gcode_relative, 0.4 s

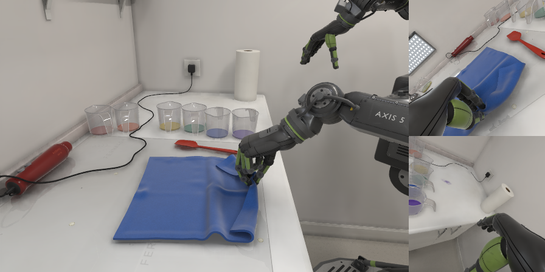R 353 61 1135, 0 0 -100, 100 0 0, 96, tips 15 -12 123, 21 106 124, 4 106 125, -13 107 122, -28 104 102. L 194 536 950, 8 8 -99, -74 -66 -11, 0, tips 13 -37 125, 24 -50 125, 4 -51 127, -10 -43 56, -22 -42 51. Camera -162 945 1281, 72 -56 -40, -61 -79 0

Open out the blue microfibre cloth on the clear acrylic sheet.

T1 G91 G1 X0.3 Y0.7 Z-0.1
T2 G91 G1 X-11.8 Y-13.8 Z-16.2 A0.4 B-0.4 C-0.8 S0.0
